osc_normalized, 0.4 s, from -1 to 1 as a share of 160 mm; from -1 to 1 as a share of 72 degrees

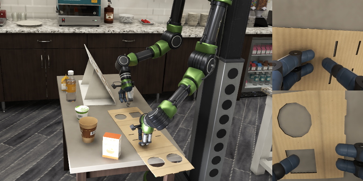R 413 -58 54, 0 6 -100, 13 -99 -6, 47, tips 0 -33 130, 12 32 130, -12 32 130. L 417 275 22, 5 -34 -94, 12 -93 34, 11, tips 0 15 145, 12 -13 146, -12 -13 146. Base. Camera 845 1497 811, -28 -88 -38, -96 27 6

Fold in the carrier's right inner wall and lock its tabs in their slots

[0.003, -0.015, -0.001, 0.000, 0.000, 0.000, 0.25, 0.000, 0.000, 0.000, 0.000, 0.000, 0.000, 0.000, 0.000, 0.000, 0.000, 0.000, 0.000, 0.000, 0.000, 0.000, 0.58, 0.000, 0.000, 0.000, 0.000, -0.012, 0.002, 0.000, -0.016, 0.003, 0.000, 0.000, 0.000]
